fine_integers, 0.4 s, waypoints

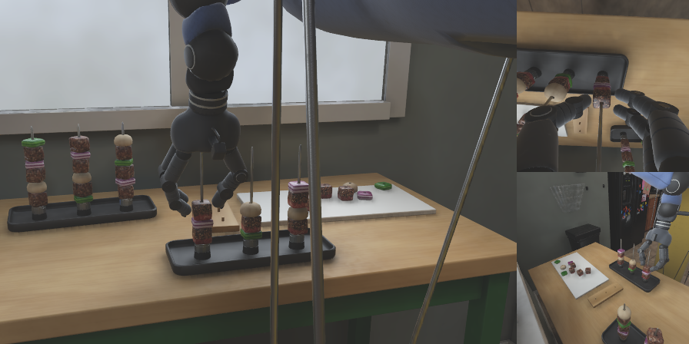R 632 75 118, 32 -3 -95, 11 99 0, 38, tips 0 -31 176, 15 30 178, -15 30 178. Camera -246 346 414, 89 -38 -26, -39 -92 2
63195,7526,11801,1521,28095,-214,3833,0,-3117,17628,1517,2968,17767,-1517,2963,17783

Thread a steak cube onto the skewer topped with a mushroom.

68766,4664,14627,1811,30929,-18,3933,0,-3102,17629,1517,2980,17759,-1517,2972,17776
